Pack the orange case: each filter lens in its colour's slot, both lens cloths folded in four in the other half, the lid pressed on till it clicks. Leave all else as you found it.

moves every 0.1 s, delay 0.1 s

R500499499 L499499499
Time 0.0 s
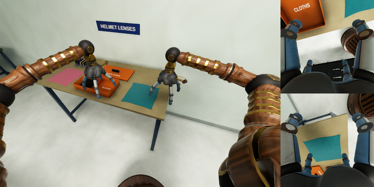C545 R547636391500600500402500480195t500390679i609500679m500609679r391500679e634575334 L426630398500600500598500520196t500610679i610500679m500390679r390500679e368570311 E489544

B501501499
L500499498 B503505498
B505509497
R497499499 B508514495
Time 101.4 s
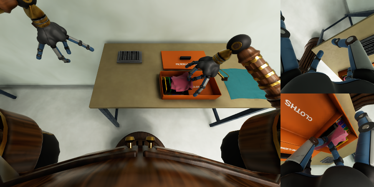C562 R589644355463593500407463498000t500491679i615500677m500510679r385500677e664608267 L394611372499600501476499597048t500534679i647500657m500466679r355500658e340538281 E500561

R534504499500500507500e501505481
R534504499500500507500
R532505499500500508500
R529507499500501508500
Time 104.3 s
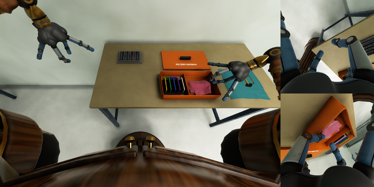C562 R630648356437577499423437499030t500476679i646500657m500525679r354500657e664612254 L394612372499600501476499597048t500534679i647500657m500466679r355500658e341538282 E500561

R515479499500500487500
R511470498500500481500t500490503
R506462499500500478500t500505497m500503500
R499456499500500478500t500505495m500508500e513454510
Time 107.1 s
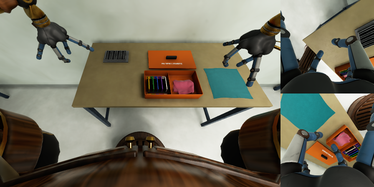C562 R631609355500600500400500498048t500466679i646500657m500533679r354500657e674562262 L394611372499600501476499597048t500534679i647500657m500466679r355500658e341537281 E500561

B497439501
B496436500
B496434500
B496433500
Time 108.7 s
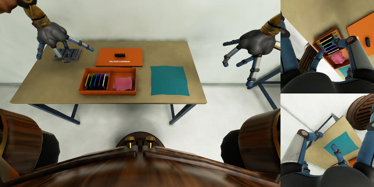C562 R631609355500600500400500498048t500466679i646500657m500533679r354500657e676562263 L394611372499600501476499597048t500534679i647500657m500466679r355500658e343537281 E500561

B497460500
B498465500
B499471500
B499477500
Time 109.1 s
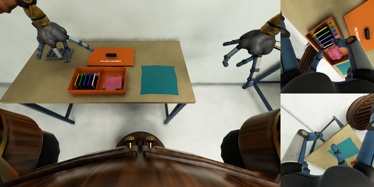C562 R630609355500600500400500498048t500466679i646500657m500533679r354500657e674562263 L394611372499600501476498597048t500534679i647500657m500466679r355500658e341537281 E500561

B499482500
B499488500
B499494500
hold
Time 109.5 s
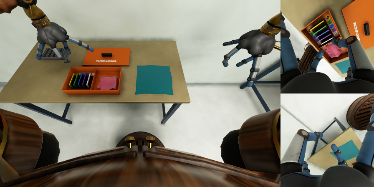C562 R630609355500600500400500498048t500466679i646500657m500533679r354500657e673562263 L394611372499600501476499597048t500534679i647500657m500466679r355500658e340537281 E500561

hold
hold
hold
hold
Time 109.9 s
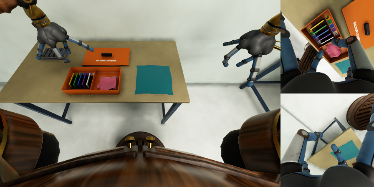C562 R631609355500600500400500498048t500466679i646500657m500533679r354500657e674562263 L394611372499600501476499597048t500534679i647500657m500466679r355500658e341537281 E500561

hold
hold
hold
R491503502500495500500e499492506 L512503499500502500500
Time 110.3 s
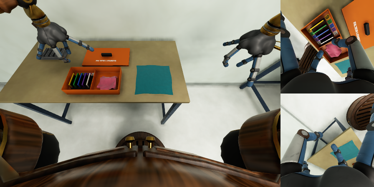C562 R631609355500600500400500498048t500466679i646500657m500533679r354500657e674562263 L394611372499600501476499597048t500534679i647500657m500466679r355500658e340537281 E500561

R483507505500489500500e498484510 L527507499500504500500
R477510507500485500500e497490515 L538510499500506500500
R472512508500482500500 L545512499500507500500
R469513509500480500500 L548513499500507500500e515505532
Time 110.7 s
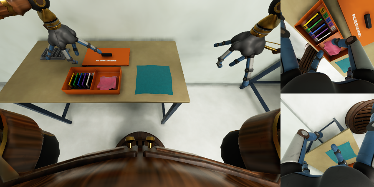C562 R623613358500600500402500481048t500466679i646500657m500533679r354500657e673557266 L407614372499600501483499598048t500534679i647500657m500466679r355500658e343538287 E500561

R469514509501480500500 L549512499500507499500e518503534
R469514508501480500500 L549512498500508499500e519506534
R469513508500481500500 L549513498500508499500e521509535
R469513509500481501500 L549513499500507499500e524509536
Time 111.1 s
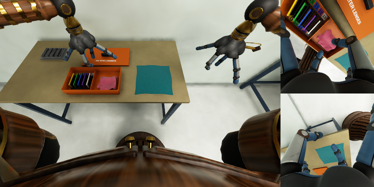C562 R609620362500600500413500451048t500466679i646500657m500533679r354500657e670561277 L429621372499600501494499600048t500534679i647500657m500466679r355500658e350540301 E500561

R469513509501480501500 L549512499500507500500e526509536
R469513509501480500500 L549512499500508500500e529509536
R469513509500481500500 L549512499500508499500e528510533
R468513509500481500500 L549513499500507499500e531511533
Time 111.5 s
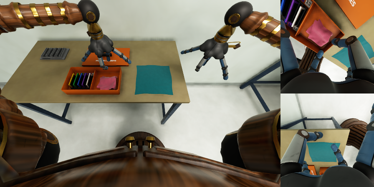C562 R593627367500600499434500425048t500466679i646500657m500533679r354500657e664566291 L454627372499600500507500600048t500534679i647500657m500466679r355500658e364544320 E500561

R468513508501480500500 L548513498500507499500e534511532
R469514508501480500500 L548512498501507499500e535512530
R469514508500481501500 L548512499501507499500e538511529
R470514507500482501500 L547514499500507499500e538512527
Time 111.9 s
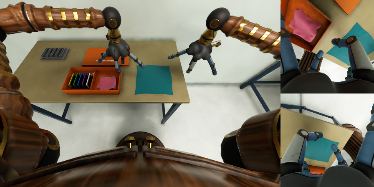C562 R581632370500600500457500410048t500466679i646500657m500533679r354500657e660568300 L473633372499600500517500599048t500534679i647500657m500466679r355500658e376547331 E500561

R470516506501483500500 L544517499500507499500e537515524
R469518504501490500500 L538519499e534515520
R469520501 L532520499
R469522500 L529521499
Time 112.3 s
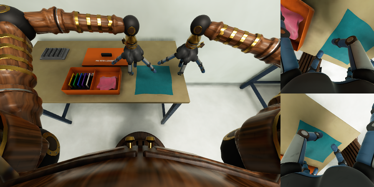C562 R568641373500600499476499403048t500466679i646500657m500533679r354500657e652572310 L492641372499600499524501597048t500534679i647500657m500466679r355500658e392552342 E500561

R470523499 L528522499
R475519499 L523520499
R481514498 L517515498e519508507
R488507498 L509507498e512502504
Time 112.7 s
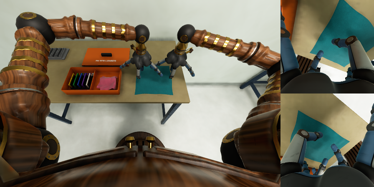C562 R556650373500600499475500403048t500466679i646500657m500533679r354500657e645578317 L504650372500600499524501597048t500534679i647500657m500466679r355500658e403560347 E500561

L502501499e503502501
Le500503500
R499499499
hold
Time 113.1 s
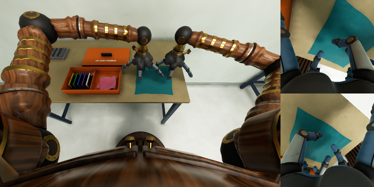C562 R555651373500600500475500403048t500466679i646500657m500533679r354500657e644580319 L505651372500600500524500597048t500534679i647500657m500466679r355500658e406559348 E500561

hold
R499499499
R498499499 L498499499
hold
hold
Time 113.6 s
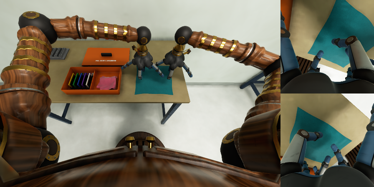C562 R554651373500600500475500403048t500466679i646500657m500533679r354500657e644580319 L505651372500600500524500597048t500534679i647500657m500466679r355500658e405559348 E500561

hold
R499511499e498504501 L499511499
R499523499e498509500 L499523499
R499527499 L500527499
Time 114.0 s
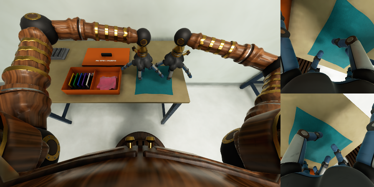C562 R554655373500600500475500403048t500466679i646500657m500533679r354500657e644581319 L505655372500600500524500597048t500534679i647500657m500466679r355500658e406561348 E500561

R499524499 L500525499
R499521499 L499521498
R499517498 L498517498
R499509499 L499509499
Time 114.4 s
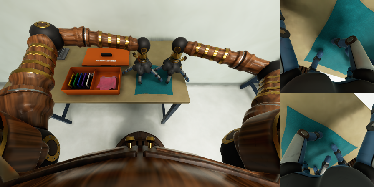C562 R554666373500600500475500403047t500467679i646500657m500533679r354500657e643588318 L505666372500600500524500597047t500533679i647500657m500467679r355500658e407569348 E500561

L499503499
Rt500504500m500496500 Lt500496500m500504500
hold
Rt500504500 Lt500496500m500504500
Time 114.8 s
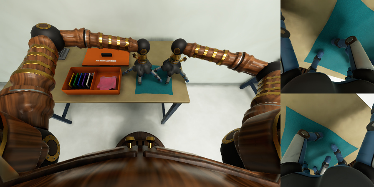C562 R554667373500600500475500403041t500470678i646500657m500530678r354500657e643588319 L505667373500600500524500597040t500530678i647500657m500470678r355500658e407569349 E500561

Rt500504501m500497501 Lt500496501m500503501
R500502498m500497501 Lm500503501
Rt500503501m500497501 Lt500497501m500503501
Rt500504501m500496501 Lt500496501m500504501
